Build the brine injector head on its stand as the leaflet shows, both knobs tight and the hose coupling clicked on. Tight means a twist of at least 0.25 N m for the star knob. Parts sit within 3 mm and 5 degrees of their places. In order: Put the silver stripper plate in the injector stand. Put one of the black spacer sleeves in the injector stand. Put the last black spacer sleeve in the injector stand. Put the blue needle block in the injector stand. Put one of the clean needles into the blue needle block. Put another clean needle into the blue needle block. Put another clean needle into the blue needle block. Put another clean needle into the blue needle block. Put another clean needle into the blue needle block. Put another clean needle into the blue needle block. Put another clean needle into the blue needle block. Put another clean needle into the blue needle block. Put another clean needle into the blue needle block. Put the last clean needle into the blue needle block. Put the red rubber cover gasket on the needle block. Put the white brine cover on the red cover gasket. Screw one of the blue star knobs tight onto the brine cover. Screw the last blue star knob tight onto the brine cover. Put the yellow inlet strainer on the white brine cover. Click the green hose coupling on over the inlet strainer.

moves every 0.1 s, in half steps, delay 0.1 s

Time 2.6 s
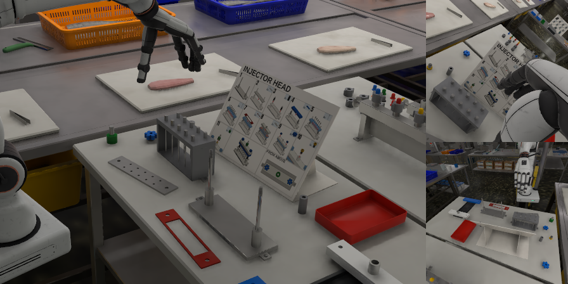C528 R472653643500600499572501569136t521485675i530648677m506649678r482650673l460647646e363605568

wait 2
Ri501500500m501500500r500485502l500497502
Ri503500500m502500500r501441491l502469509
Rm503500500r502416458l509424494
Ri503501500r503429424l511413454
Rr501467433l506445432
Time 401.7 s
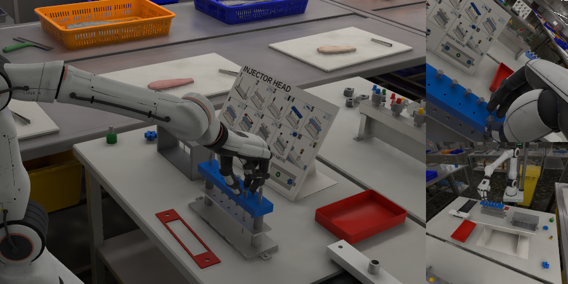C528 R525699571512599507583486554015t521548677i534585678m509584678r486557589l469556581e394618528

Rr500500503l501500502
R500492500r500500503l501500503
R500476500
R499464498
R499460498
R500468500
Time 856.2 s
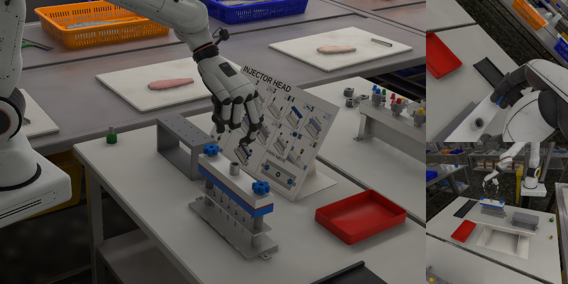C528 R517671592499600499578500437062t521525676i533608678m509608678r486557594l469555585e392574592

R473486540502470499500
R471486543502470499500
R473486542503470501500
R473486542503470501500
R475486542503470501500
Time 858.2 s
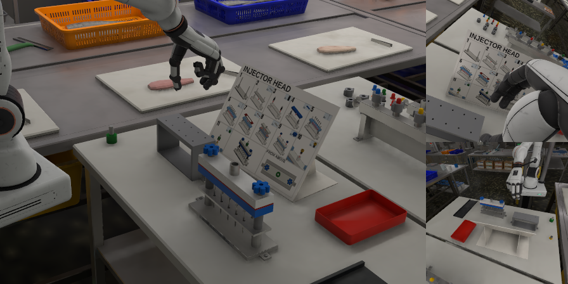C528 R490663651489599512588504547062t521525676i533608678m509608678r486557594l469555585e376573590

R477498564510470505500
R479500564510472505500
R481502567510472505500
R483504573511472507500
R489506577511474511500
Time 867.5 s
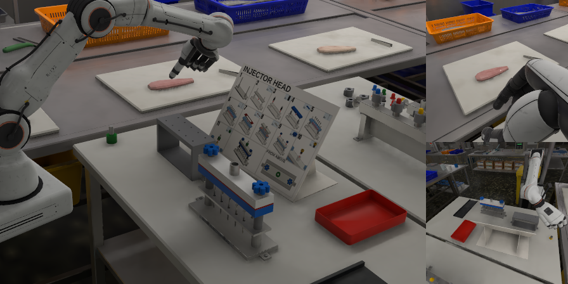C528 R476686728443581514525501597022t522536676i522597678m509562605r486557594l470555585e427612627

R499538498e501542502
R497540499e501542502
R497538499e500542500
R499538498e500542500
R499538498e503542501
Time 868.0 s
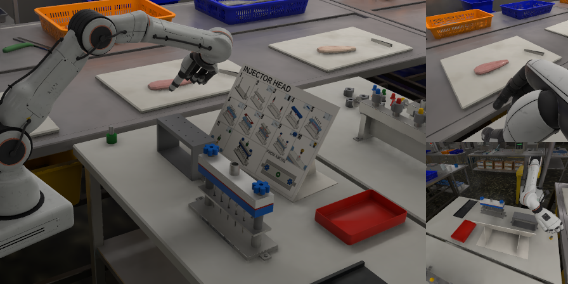C528 R476697728443581514525501597022t522536676i522597678m509562605r486557594l470555585e427623627

R499536498e501540502
R499536498e500540500
R499538498e500540500
R499538498e500540500
R499536498e500540500
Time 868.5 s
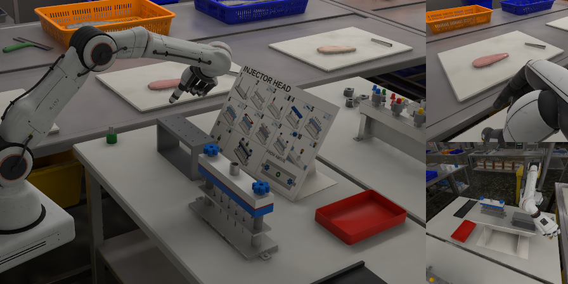C528 R476708728443581514525501597022t522536676i522597678m509562605r486557594l470555585e427634627

R497534499e500540500
R497536499e500542500
R499538498e500542500
R499532498e500540500
R499524498e499536498
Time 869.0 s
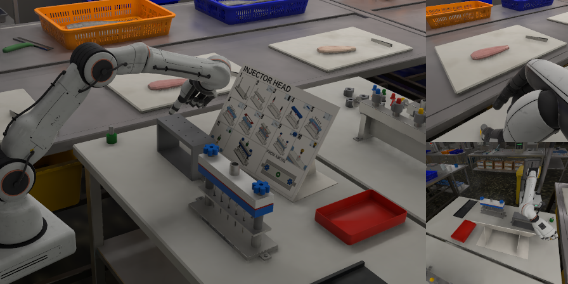C528 R476719728443581514525501597022t522536676i522597678m509562605r486557594l470555585e427645627

R499512498
hold
hold
hold
hold
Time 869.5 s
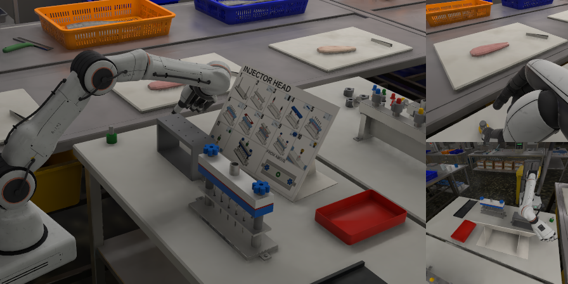C528 R476722728443581514525501597022t522536676i522597678m509562605r486557594l470555585e427649627

hold
R497502499
R496506500
R492510501
R488514502
R486516503
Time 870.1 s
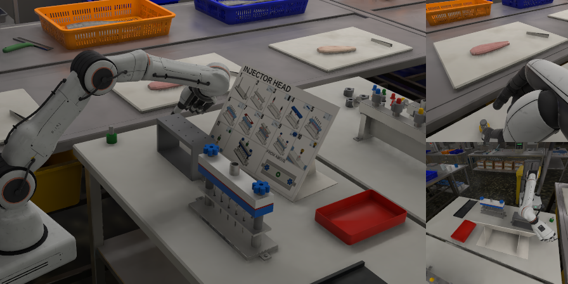C528 R475724728443581514525501597022t522536676i522597678m509562605r486557594l470555585e427649627

R488516502
R488516502
R488516502
R490516502
R489516500
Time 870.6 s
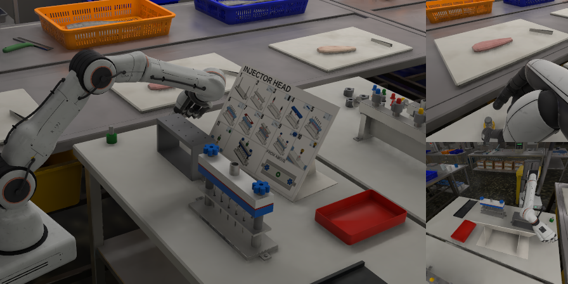C528 R472729729443581514525501597022t522536676i522597678m509562605r486557594l470555585e426649628

R489516500
R489516500
R491512499
R493508498
hold
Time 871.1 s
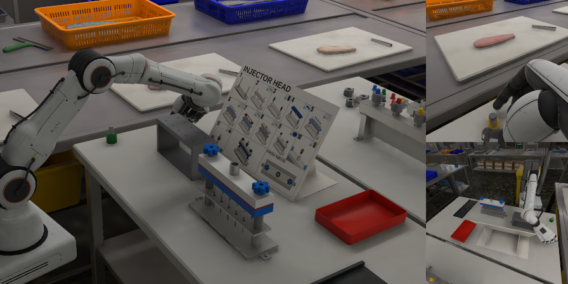C528 R470733730443581514525501597022t522536676i522597678m509562605r486557594l470555585e425649628

hold
hold
R502498499
R504498499t500503500i500496500
Rt500505500i500494500
Ri500494500
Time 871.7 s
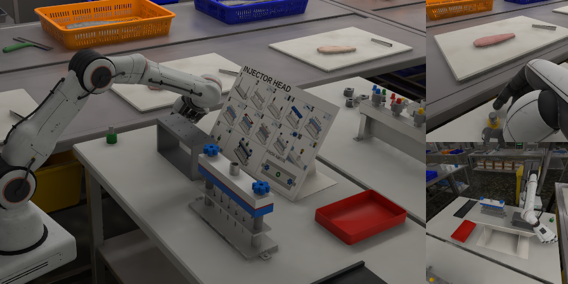C528 R470734730443581514525501597020t522537676i522596678m509562605r486557594l470555585e425649629

R499498498t500504500i500494499
Rt499504500i500494500
Ri500494500
Rt500504500i500495500
Rt500504500i500494500
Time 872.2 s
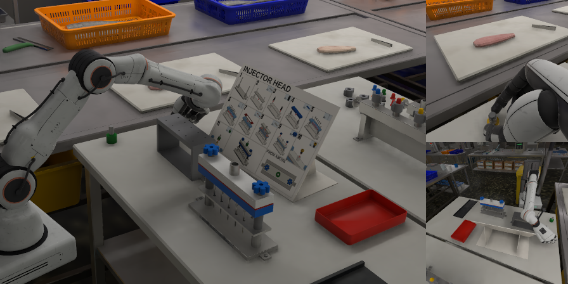C528 R470734730443581514525501597009t521544676i522586678m509562605r486557594l470555585e425649628

Rt500504500i500494500
Rt500504500i501494500
Rt500499500i500498499
Rt501504499i501495498m500500499r500500499
Rt501508498i501492497m500500496r500500496l501501497
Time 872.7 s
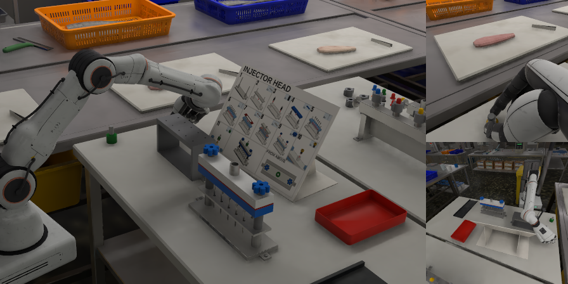C528 R470734730443581514525501597004t521546677i523581678m509562605r486557594l470555585e425649628

Rt501511497i502491497m500499495l501501496
Rm500500495r500500496
Rt501510497i502491497m500500495r500500496l501501496
Ri501490497m500500496r500500496
Rm500500496r500501496l501501497
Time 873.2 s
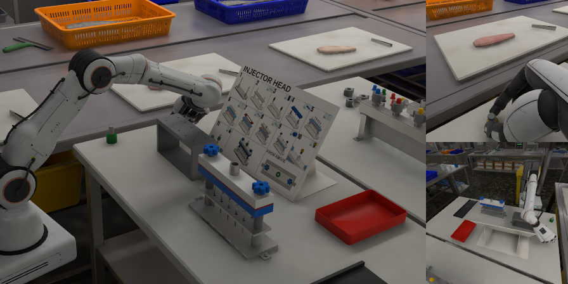C528 R470734730443581514525501597002t522548676i523580678m509562598r486557588l470557579e425649628

Rm500500496r500501496l500501497
hold
R499492498m500500496r499501496l500501497
R499488498499500498500m500500496l500501497
R498486501499500492500
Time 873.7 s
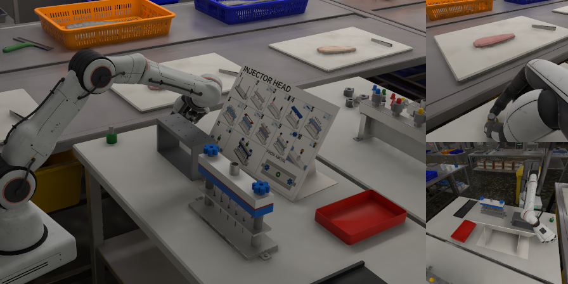C528 R470733730443581514525501597002t521548676i523580678m509562593r486558582l470558575e425649628

R497486503497502486500m500501497r500502498l500501498
R496486501495502482500
R498486501495502481500
R498490501494502479500m500501499r499502499
R496492501493502477500
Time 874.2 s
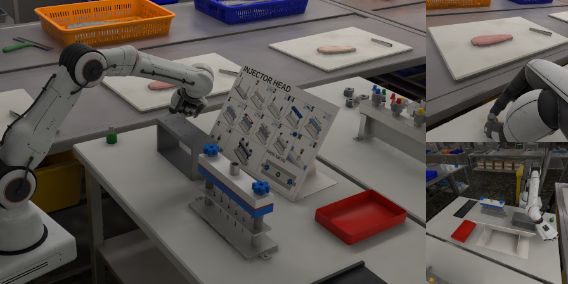C528 R471731730456589512527501596003t521548676i523580678m509564590r486560580l469559572e420644627

R494494502493502477500
R496494501493504477500
R496496501494504479500
R496496501494502479500
R496496501493502477500
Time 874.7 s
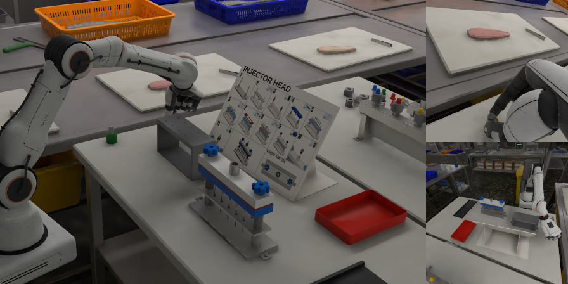C528 R471730731475597507530501595003t521548676i523580678m509564589r485561579l469559572e412638625

R496496501493502477500
R494496502492502479500
R496498501492502479500
R496498501493502477500
R496498501491502478500
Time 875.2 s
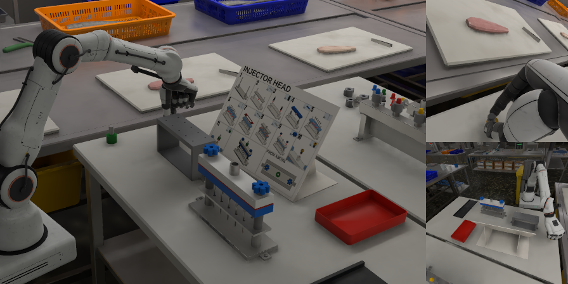C528 R471730732495600501532501595003t521548676i523580678m509564589r485561579l469559572e405635624

R494498502491502478500
R497498503491502478500
R498500501491502478500
R497500503492502479500
R496502501492502479500
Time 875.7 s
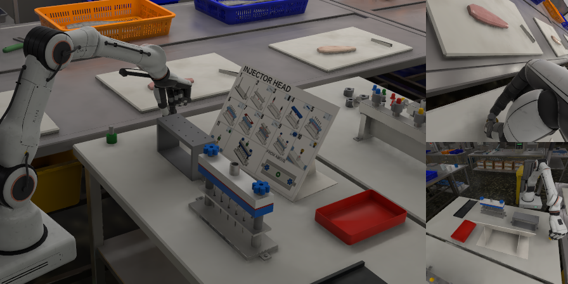C528 R472730732516599493535501594003t521548676i523580678m509564589r485561579l469559572e399632624

R496502501491502478500
R494502502491502478500
R494500502491502478500
R496502501491502478500
R499502503491502478500
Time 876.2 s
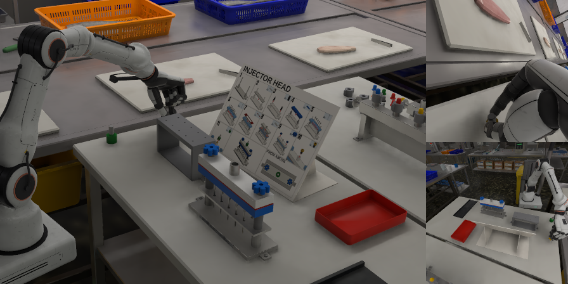C528 R472731733535593485537501593003t521548676i523580678m509564589r485561579l469559572e395632625

R498504501491502478500
R498504501491502478500
R496506501490504478500
R496506501490504478500
R496506501490502478500
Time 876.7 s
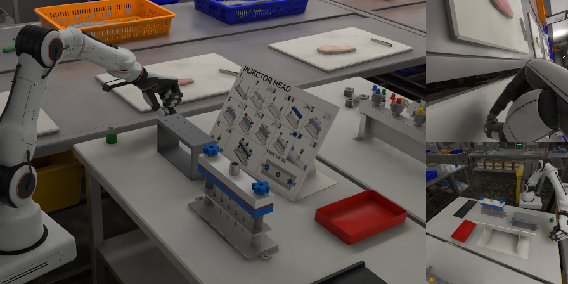C528 R472732734552582477539501592003t521548676i523580678m509564589r485561579l469559572e393633629

R498506501492502479500
R499508503492502479500
R499510503490502478500
R499510503490502478500
R498510501490502480500
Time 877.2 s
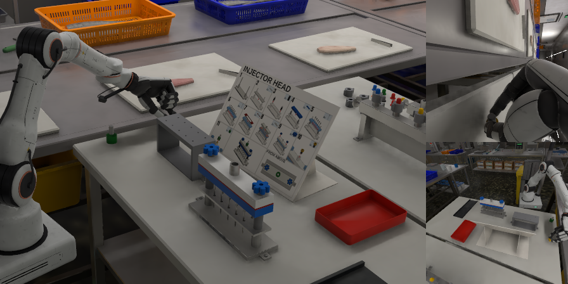C528 R473734734566569470541501591003t521548676i523579678m509564589r485561579l469559572e391636635

R500506500492502484500
R500504500496502489500
R499502498498500494500
hold
hold
